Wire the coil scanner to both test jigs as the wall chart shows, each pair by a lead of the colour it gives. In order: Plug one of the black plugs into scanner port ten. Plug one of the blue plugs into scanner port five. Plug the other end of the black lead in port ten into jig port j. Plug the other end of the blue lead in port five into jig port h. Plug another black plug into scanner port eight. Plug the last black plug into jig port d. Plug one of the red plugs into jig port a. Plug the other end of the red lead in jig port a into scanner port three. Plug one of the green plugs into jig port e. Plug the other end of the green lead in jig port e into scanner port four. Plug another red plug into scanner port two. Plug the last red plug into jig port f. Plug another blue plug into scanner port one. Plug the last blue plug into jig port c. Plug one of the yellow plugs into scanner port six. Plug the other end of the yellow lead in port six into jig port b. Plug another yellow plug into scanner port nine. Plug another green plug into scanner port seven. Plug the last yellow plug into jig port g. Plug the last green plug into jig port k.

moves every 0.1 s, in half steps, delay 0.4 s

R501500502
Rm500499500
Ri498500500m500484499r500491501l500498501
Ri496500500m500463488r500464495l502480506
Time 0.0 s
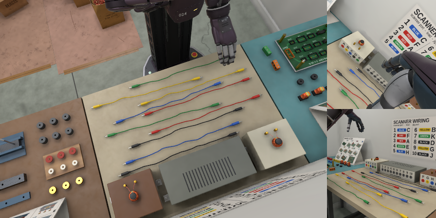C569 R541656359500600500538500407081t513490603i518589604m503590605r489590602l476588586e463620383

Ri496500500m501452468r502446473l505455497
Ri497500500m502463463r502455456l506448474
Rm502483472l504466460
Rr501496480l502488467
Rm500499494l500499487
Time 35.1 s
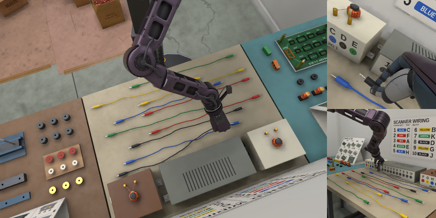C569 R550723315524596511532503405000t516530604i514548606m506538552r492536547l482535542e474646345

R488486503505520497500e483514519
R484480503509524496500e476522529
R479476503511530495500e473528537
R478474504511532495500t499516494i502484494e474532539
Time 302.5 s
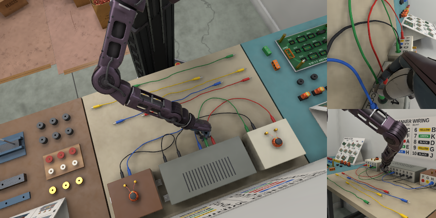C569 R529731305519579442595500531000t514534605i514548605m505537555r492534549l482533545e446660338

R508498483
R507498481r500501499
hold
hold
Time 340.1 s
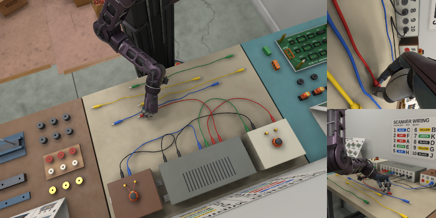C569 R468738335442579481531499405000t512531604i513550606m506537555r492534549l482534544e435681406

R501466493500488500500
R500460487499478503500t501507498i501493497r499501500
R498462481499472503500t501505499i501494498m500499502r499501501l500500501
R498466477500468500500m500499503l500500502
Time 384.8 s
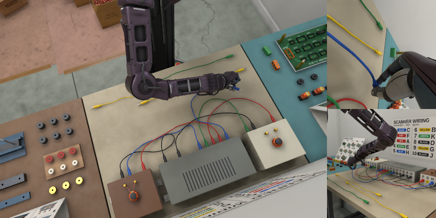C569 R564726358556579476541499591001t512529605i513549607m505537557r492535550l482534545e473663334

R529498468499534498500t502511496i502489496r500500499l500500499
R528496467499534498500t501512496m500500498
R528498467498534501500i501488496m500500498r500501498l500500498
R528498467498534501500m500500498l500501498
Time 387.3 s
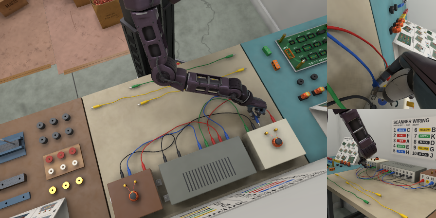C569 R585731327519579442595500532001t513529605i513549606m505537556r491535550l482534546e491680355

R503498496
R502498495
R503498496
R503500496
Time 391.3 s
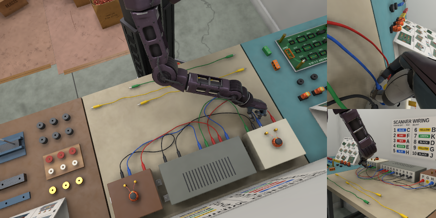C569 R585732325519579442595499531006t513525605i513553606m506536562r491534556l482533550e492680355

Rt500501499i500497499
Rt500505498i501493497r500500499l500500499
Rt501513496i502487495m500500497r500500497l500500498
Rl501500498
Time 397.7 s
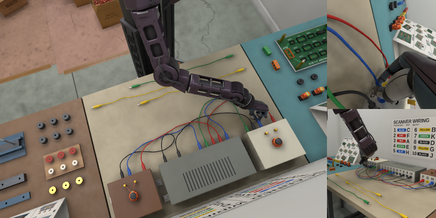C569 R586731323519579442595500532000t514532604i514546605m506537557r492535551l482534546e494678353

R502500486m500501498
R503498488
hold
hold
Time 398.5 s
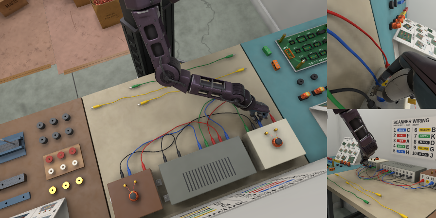C569 R587731322519579442595500532000t514532604i514546605m506538553r492536548l482535543e495678352

R499498498
R498498501
hold
hold
hold
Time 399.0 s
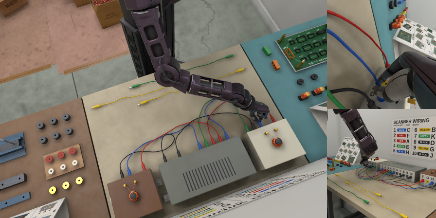C569 R587731322519579442595500532000t514532604i514546605m506538553r492536548l482535543e494678352

hold
R499498503
hold
R498498505
R499498507
Rt499508498i502491497r499501499
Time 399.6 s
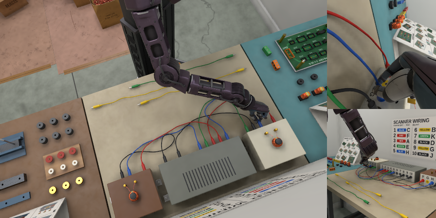C569 R586731322519579442595500532000t513532604i514546605m506538553r492536548l482535543e494678353

R499498507t499507498i501492497r499500499
Rt500508498i502491497
Rt502506498i501494498m500499501r500500501l500499501
Rt502507498i501493498m500499502r500500501
Rt502508497i501492497
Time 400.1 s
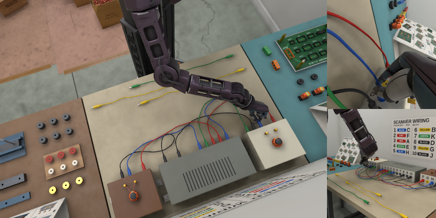C569 R586731323519579442595500531000t512532604i514546605m506538553r492536548l482535543e494678353

Rt502509497i501491497m499500500
Rt502510497i501490496r500500499
Rm500500499
Rt502506498i501494497m500500501r500499501l501500501
Rt502498499i500502499m500499504r500499504l501498502
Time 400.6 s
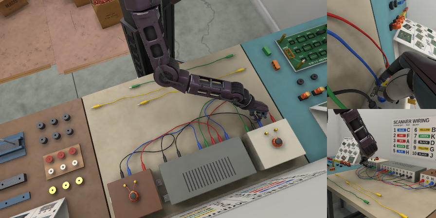C569 R586731323519579442595500531000t511533604i514546605m506537554r491536548l481534543e494679353

Rt501493500i499507500m500499507r500498507l501499504
Rt501492500i499508500m500499506
Ri499507501m500500504l500500502
Ri499503500r500500502l500500501
Rt500499500m500500502l500500501
Rl500500501
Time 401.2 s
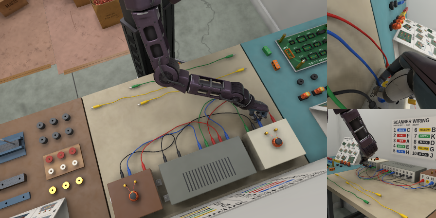C569 R586731323519579442595500532000t513531604i513548605m505536557r491534551l482533546e494679353

Rm500500501l500500501
Rl500500501
Rl500500501
hold
Rl501500501
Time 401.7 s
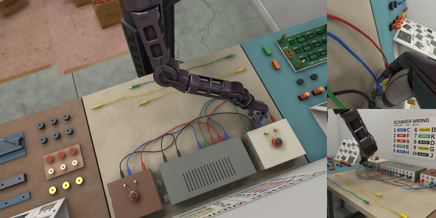C569 R586731323519579442595500532008t513524604i513554605m505536563r491534555l482533549e493679353

R500494504
R499484507
R492474517
R487466528
R472462540500502500500
R457462549502508499500
R439470544502518499500
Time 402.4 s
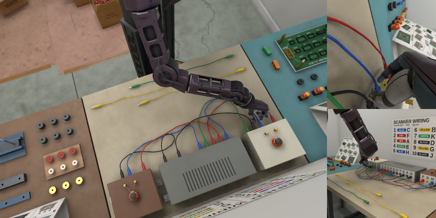C569 R586729324519579442595500532008t513524604i513554605m505536563r491534555l482533550e493679353

R428482534504526498500
R422490521505532497500
R422496517507534497500
R421498515508534498500
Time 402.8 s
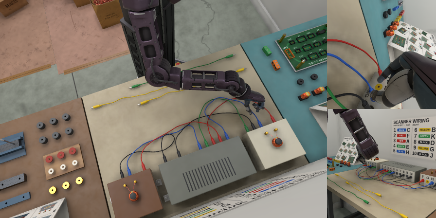C569 R579722331518580442596499529008t513524604i513554605m505536563r491534556l482533550e486681355

R420498518506534499500
R420498518506534499500
R422498517505534497500
R422498517505534497500
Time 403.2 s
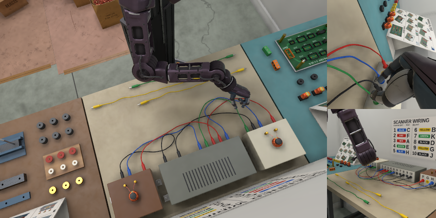C569 R564720335508582443600496508008t513524604i513554605m505536563r491534556l482533550e473686363

R422498517506534499500
R420500518506534499500
R417504517504534500500
R415508516501534502500
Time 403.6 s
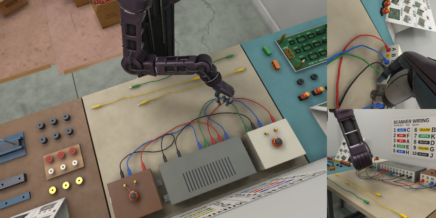C569 R549720338497584446599495486008t513524604i513554605m505536563r491534556l482533550e462689372

R412512515500534504500
R412514515500534504500
R412516515500536504500
R412514515498536505500
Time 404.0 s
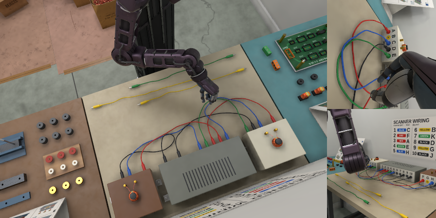C569 R532720341486586452593495464008t513524604i513554605m505536563r491534556l482533550e452689383

R412514515498534505500
R413512517497534504500
R415512516499534503500
R415514516500534504500
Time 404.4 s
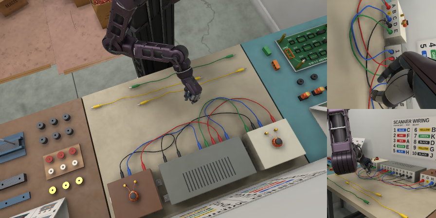C569 R515722344474586457583497444008t513524604i513554605m505536563r491534556l482533550e443686395

R412514515500534504500e471472542
R411514513498534505500
R411512513498534505500
R420518513498532505500
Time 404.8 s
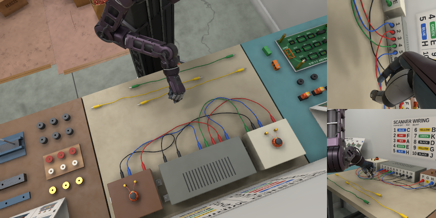C569 R497725347463585463568498427008t513524604i513554605m505536563r491534556l482533550e436682406

R434524511499526507500e491484524
R451534508497520508500e494494507
R469538504496512511500e498502492
R484538503496508511500
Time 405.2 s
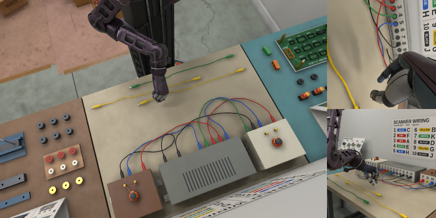C569 R479727349453584472550499413008t513524604i513554605m505536563r491534556l482533550e431676415

R492530502497504508500e506508490
R496520502498502505500
R500510500
hold
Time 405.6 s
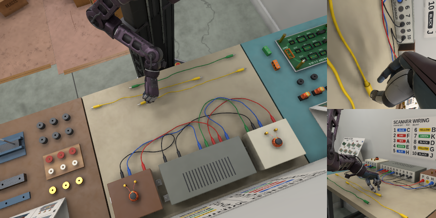C569 R470734351446581476539499408008t513524604i513554605m505536563r491534556l482533550e430674418

hold
hold
hold
hold
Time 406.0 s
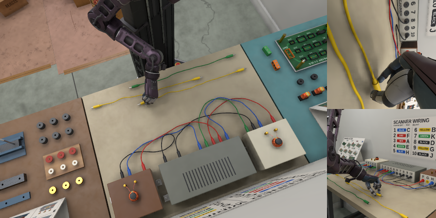C569 R469737351443579476538499407008t513524604i513554605m505536563r491534556l482533550e431676416

R501500497
hold
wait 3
R503502501
R503504501
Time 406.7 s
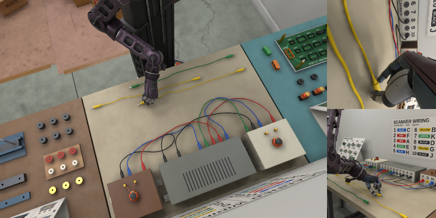C569 R469737350443579476538499407008t513524604i513554605m505536563r491534556l482533550e431676416

R504506500
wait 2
R502502499t501503500i501498500
Rt501507498i501493498m500500498r500500498l500500499
Rt502510497i502491497m500500497l500500498
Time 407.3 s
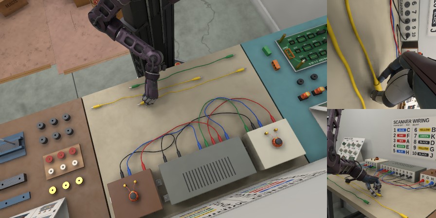C569 R469738350443579476538499407008t512524604i513554605m505536563r491534556l482533550e431676416

Rr500500497
Ri501493498m500500497l501500498
Rm500500497r500500498l501500498
Rt500504499r500500498
Rm500500497r500500498l500500498
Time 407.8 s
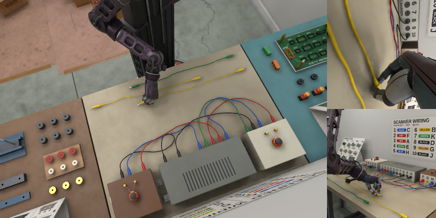C569 R469738350443579476538499407001t513529603i513550604m505536560r491534554l482533549e431676416

Ri501494498r500500498l500500498
Rm500500497r500500498
Rr500500498l500500498
Rm500500498r500501498
Ri501495499m500501498l500501499
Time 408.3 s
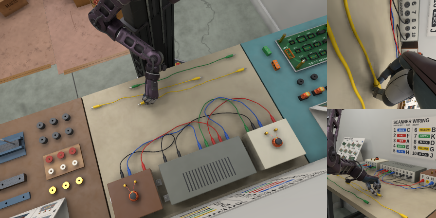C569 R469738350443579476538499408001t513530603i513550604m506537557r492534551l483533546e431676416

hold
hold
R501494502i501494498r500501499l500501499
R501486502
R505474497500494500500t500503500i500496499
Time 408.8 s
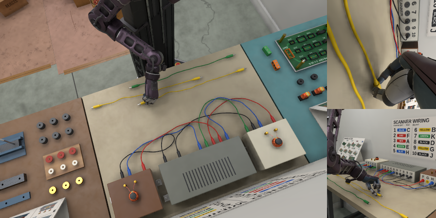C569 R469738350443579476538499408001t513529603i513550604m506537553r492534548l482533544e431676416

R508466494500488500500t500501500i500499500m500500501r500501500l500500501
R513460490500478500500t500501500m500500503r500500502l500499502
R516458486501470502500
R522464481501466502500m500499503r500499502l501499502
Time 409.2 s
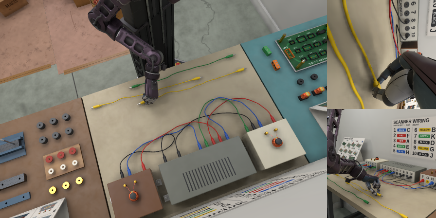C569 R469737350443579476538499407002t513529603i513550604m506538553r492535548l482535543e431676416

R526472476500466500500
R533484471500468500500r500500501
R537492467500466500500m500500501
R541498465500466500500e484494434
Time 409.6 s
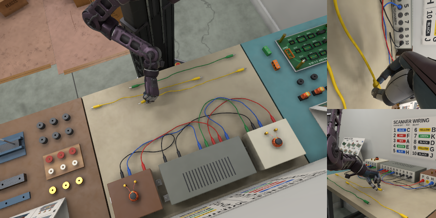C569 R471730349447579469550500413003t513529603i513550605m506537555r492535549l482534544e426672414

R538500464500466500500
R539498466500468500500
R539498466500468500500
R541498465500466500500
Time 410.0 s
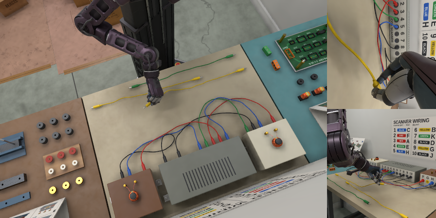C569 R476726343455579458568500426002t512529603i513550605m506536556r492535550l482534545e421670405

R539498466500466500500
R539498466500466500500
R537498467500466500500
R538500464501466497500
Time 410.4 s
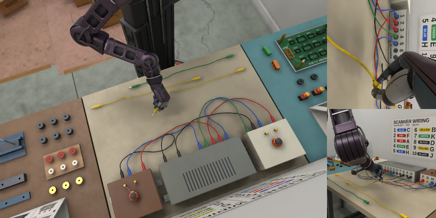C569 R484726337465579449582500443002t512529603i513550605m506537557r492535550l482534545e419669392

R539500466502466499500t501503499i501497499
R538500464500466500500t501504499i501496499m500500499
R538498464500466500500t501505499i501495499r500500499l500501499
R538498464500466500500i500495498m500501498
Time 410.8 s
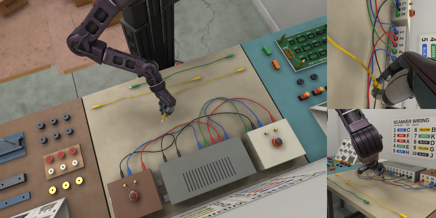C569 R491726330477578442593500463002t512529603i513550605m506537557r492535550l482534545e419666379

R539498466502466499500t500506499i500494498r500500498
R537498467502466499500m500500498l500501499
R537500465500466500500t501507498m500500498r500501498l500500498
R535508461500466500500i501494498
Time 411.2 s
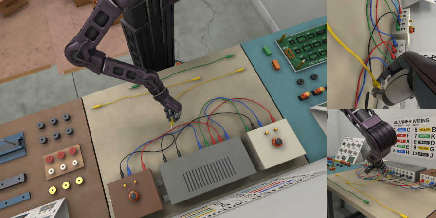C569 R499726323491578439599500485001t513529603i514550605m506537556r492535550l482534545e421662366

R531516459500468500500i501493498l500500499
R527520459502470499500
R523520460500474500500
R517514465500482500500
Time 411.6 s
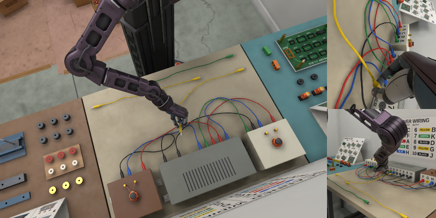C569 R506726316505579438600500508001t513530604i513549604m506537554r492535548l482535544e425657353

R512510470500490500500
R509506478t500504499i501496499
R508504485t499502500i500498500m500500501r499500501l500500501
R505502491m500500502r500499502l500499502
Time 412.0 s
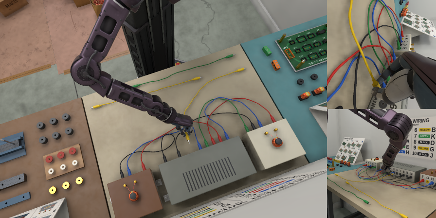C569 R512729308517579441596500527001t513530604i513549605m506537553r492536547l482535543e432654343

R504500498t500503499i500496499m500500503
Ri501495499r500499502l501499502
hold
Rm500500501
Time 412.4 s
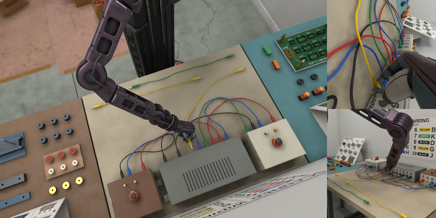C569 R514731303520579441595500531001t513530604i513550605m506537553r492536548l482535543e437652339

Rt500504499
hold
R499500503
hold
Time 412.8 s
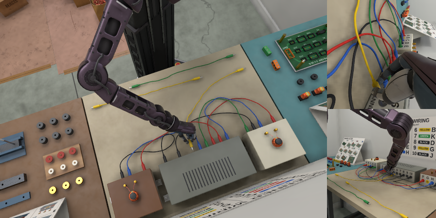C569 R514731303520579441595500531001t513529604i513549605m506537556r492535550l482534545e437652338

hold
R501498502
hold
hold
R504498500503498501500
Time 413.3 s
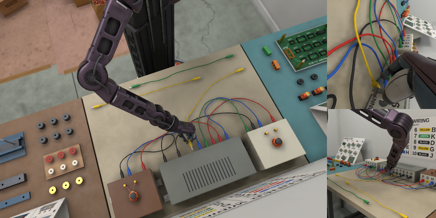C569 R514731303520579441595500531001t513529604i514549605m506537557r492535550l482534546e437652338

R507496497505498502500
R506496493
R504496494
R502498495
R503498496
R503500496
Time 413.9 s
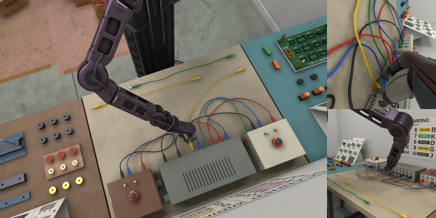C569 R514731303520580443595500532001t513529604i514549605m506537557r492535550l482534546e438651337

R503500496
R502498495
R502498495
R503498496
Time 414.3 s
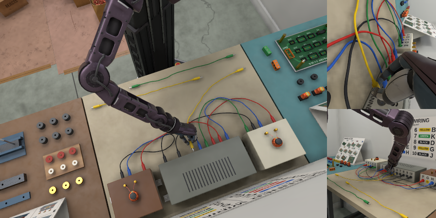C569 R515730301520580443595500532001t513529604i514549605m506537557r492535550l482534546e439650335

R503498496
R503498496
R503498496
R503498496
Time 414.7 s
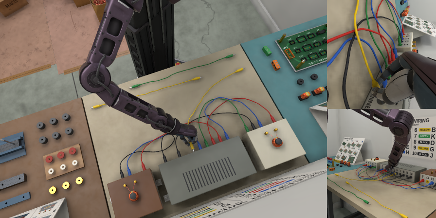C569 R515730300520580444595500532001t513529604i514549605m506537557r492535550l482534546e440650335

R503498496
R503498496
hold
R502500499
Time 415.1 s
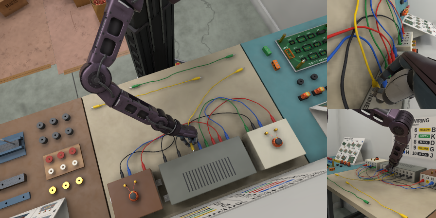C569 R515730299520580444595500532001t513529604i514549605m506537557r492535550l482534546e441649334

hold
Rt501506499i501494498
Rt500505499i500495498
Rt500501500i500499500
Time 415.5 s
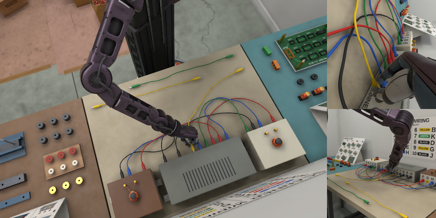C569 R516730299520580444595500532001t513529604i514549605m506537557r492535550l482534546e441649334

Rt500499500i500502500
Rt500497500i500503500
hold
Ri500501500
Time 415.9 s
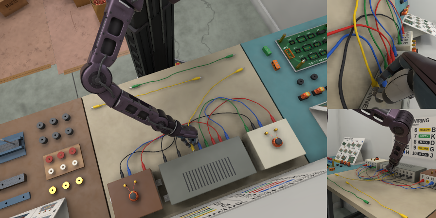C569 R516730299520580444595500532001t513530604i514549605m506537557r492535550l482534546e441649334

Ri500501500m500500502r500500501l500500501
R500500504r500499502l500499503
R499502507t499500500i499501500r500499504
R498504510t499499500m499500502l500499503
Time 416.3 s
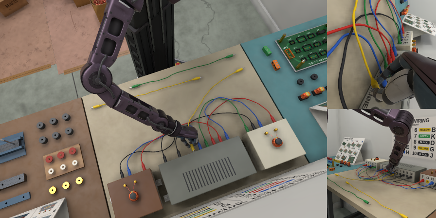C569 R516730298520580444595500532005t513527604i513552605m506537557r492535550l482534546e441649334

R498504510
R496504511497500499500r500500502
R498504510m500500502
R497504512
R498502510
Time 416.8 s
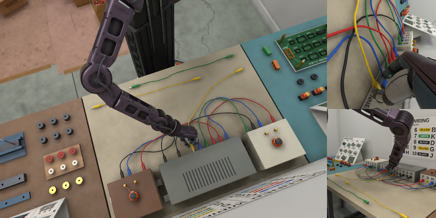C569 R515731299519580444595500532006t513527604i513553605m506537559r492534554l482533549e441650334

R499502507m500500501
hold
hold
Rm500500501
